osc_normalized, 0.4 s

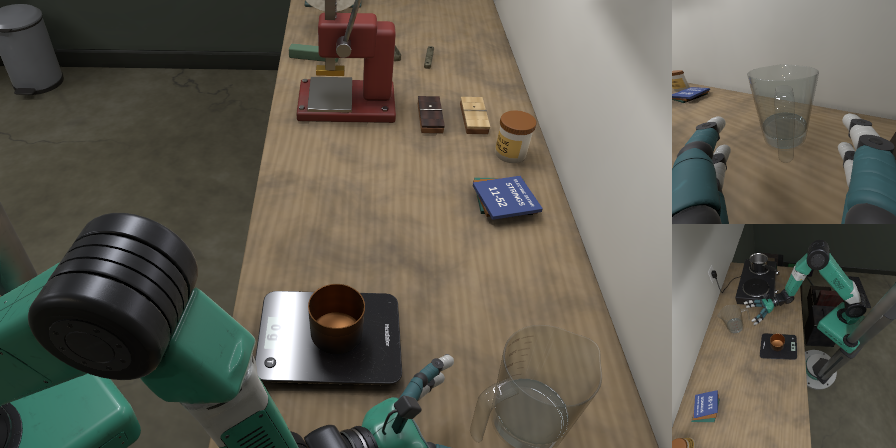R 475 478 94, 32 92 -22, 95 -33 0, 126, tips 19 -74 147, 18 74 147, -18 74 147, -18 -74 147. Camera 636 90 799, -52 50 -69, 69 73 0

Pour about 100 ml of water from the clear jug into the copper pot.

[0.015, 0.051, -0.006, 0.021, -0.009, 0.000, -1.00, 0.000, 0.000, 0.000, 0.000, 0.000, 0.000, 0.000, 0.000, 0.000, 0.000, 0.000, 0.000]
